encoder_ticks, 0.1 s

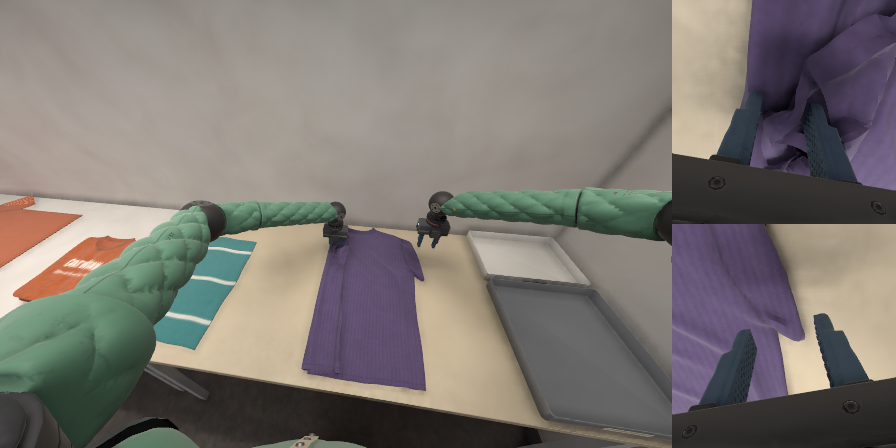R joints 90 41 -116 88 -90 63 -133, 843 -276 143, 0 0 -100, 0 -100 0, 47. L joints 71 25 -98 69 78 -68 48, 894 112 26, 0 0 -100, -1 -100 0, 34. Torso joints 855. Base. Camera 153 9 822, 75 10 -66, 13 -99 0
3067,2519,723,3052,1026,2763,533,47,2852,2327,930,2837,2937,1270,2590,34,855,0,0,2048

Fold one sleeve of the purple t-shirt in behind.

3067,2519,723,3052,1026,2763,533,47,2851,2326,930,2835,2937,1269,2590,24,855,0,0,2048
